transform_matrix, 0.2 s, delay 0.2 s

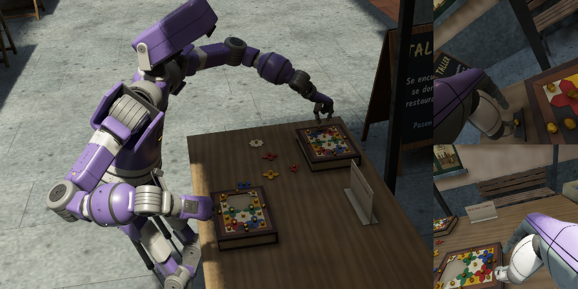R 336 -346 212, -5 71 -70, 100 6 0, 15, tips 15 26 124, 15 68 125, 6 44 74, -10 40 66. L 548 507 52, 0 0 -100, -78 -63 0, 12, tips 15 -28 124, 16 -67 125, 6 -43 74, -10 -40 66. Base. Camera 798 -1457 1135, -30 80 -51, 95 30 -9
right matrix: -0.046 0.998 -0.046 0.336 0.703 0.065 0.708 -0.346 0.709 0.000 -0.705 0.212; gripper: 0.015; thumb: 0.015 0.026 0.124; index: 0.015 0.068 0.125; middle: 0.006 0.044 0.074; ring: -0.010 0.040 0.066
left matrix: 0.626 -0.780 0.000 0.548 -0.780 -0.626 0.002 0.507 -0.002 -0.001 -1.000 0.052; gripper: 0.012; thumb: 0.015 -0.028 0.124; index: 0.016 -0.067 0.125; middle: 0.006 -0.043 0.074; ring: -0.010 -0.040 0.066
base: 0.000 0.000 0.000

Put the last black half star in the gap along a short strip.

right matrix: -0.046 0.998 -0.046 0.335 0.703 0.065 0.708 -0.346 0.709 0.000 -0.705 0.212; gripper: 0.014; ring: -0.010 0.040 0.065
left matrix: 0.625 -0.781 0.000 0.547 -0.781 -0.625 0.003 0.507 -0.002 -0.002 -1.000 0.046; index: 0.015 -0.067 0.125
